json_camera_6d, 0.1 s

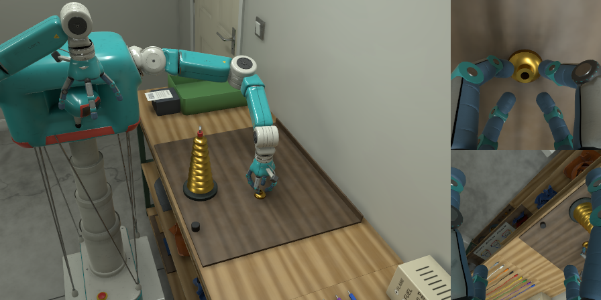R -352 -128 1072, -4 80 60, 94 -18 30, 126, tips 0 -73 123, 72 0 123, 0 72 123, -72 0 123. L 122 129 1430, -3 80 59, -41 53 -74, 36, tips 0 25 123, 24 0 123, 0 -24 123, -24 0 123. Base. Camera 998, 3 -80 -60
{"right": {"position": [-0.352, -0.128, 1.072], "rotation": [-0.348, -0.569, 0.745, 0.937, -0.181, 0.299], "gripper": 0.126, "thumb": [0.000, -0.073, 0.123], "index": [0.072, 0.000, 0.123], "middle": [0.000, 0.072, 0.123], "ring": [-0.072, 0.000, 0.123]}, "left": {"position": [0.122, 0.129, 1.430], "rotation": [0.910, 0.271, -0.314, -0.414, 0.531, -0.740], "gripper": 0.036, "thumb": [0.000, 0.025, 0.123], "index": [0.024, 0.000, 0.123], "middle": [0.000, -0.024, 0.123], "ring": [-0.024, 0.000, 0.123]}, "base": [0.000, 0.000, 0.000]}

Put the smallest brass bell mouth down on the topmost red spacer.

{"right": {"position": [-0.352, -0.128, 1.072], "rotation": [-0.348, -0.569, 0.745, 0.937, -0.181, 0.299], "gripper": 0.126, "thumb": [0.000, -0.073, 0.123], "index": [0.072, 0.000, 0.123], "middle": [0.000, 0.072, 0.123], "ring": [-0.072, 0.000, 0.123]}, "left": {"position": [0.123, 0.140, 1.436], "rotation": [0.910, 0.270, -0.314, -0.413, 0.531, -0.740], "gripper": 0.036, "thumb": [0.000, 0.025, 0.123], "index": [0.025, 0.000, 0.123], "middle": [0.000, -0.024, 0.123], "ring": [-0.024, 0.000, 0.123]}, "base": [0.000, 0.000, 0.000]}
